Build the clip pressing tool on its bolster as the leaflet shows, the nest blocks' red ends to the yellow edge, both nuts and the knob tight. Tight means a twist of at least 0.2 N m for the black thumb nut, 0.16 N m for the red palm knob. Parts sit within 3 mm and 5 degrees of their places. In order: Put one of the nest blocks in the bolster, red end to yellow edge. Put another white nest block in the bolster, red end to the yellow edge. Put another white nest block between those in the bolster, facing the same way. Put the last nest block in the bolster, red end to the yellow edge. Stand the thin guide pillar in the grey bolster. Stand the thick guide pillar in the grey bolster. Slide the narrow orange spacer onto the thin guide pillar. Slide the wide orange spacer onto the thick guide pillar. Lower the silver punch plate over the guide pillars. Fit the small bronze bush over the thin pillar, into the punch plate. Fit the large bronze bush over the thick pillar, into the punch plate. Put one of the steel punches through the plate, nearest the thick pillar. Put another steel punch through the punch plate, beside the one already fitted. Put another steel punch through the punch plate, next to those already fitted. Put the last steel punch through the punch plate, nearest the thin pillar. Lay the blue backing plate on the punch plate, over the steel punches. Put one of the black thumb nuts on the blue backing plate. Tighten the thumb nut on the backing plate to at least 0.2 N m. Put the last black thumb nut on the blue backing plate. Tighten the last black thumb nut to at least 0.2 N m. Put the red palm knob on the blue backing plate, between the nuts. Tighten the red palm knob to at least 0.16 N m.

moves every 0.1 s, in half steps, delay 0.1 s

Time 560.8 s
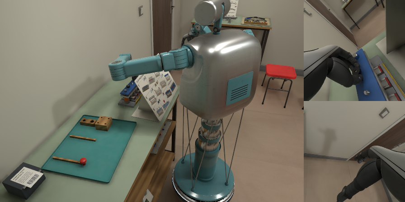C534 R562659669499600500450499586096t515488623i521606624m504606625e623663634 L464690610500600500476500403018t516469624i524436625m506436624e455627517

L500500503500582500500t502472489i498515495m500513494
L500500503500596500500t501474490i497513496m500512495
L501500502500604500500t500477491i497512496m500511496
L501500502500604500500t500479493i498511497m500509497
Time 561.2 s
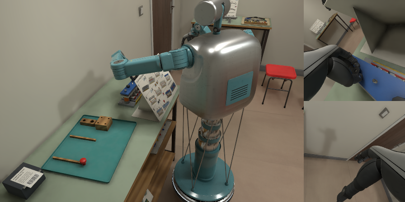C534 R562659669499600500450499586096t515488623i521606624m504606625e623663634 L464690610500600500423500436017t517468624i524436625m505437624e456630526

L501500502500604500500t499482494i499510497m501507497
L503500500498606501500t498484495i499509498m501506498
L503500500498606501500t498486496i498508498m500505498e552484613
L502500499497604502500t498487496i498506498m500504498
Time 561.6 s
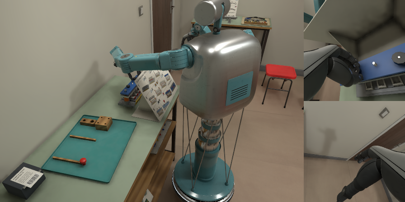C534 R562659669499600500450499586096t515488623i521606624m504606625e623663634 L464690610501600501400501507018t516470624i524437625m506437625e463632548

L500500500498578504500t499488496i499505498
L502500499498536501500t499489497m500503499
L502500499498510501500t499488497m500504499
Lt499484495i499507498m500506498
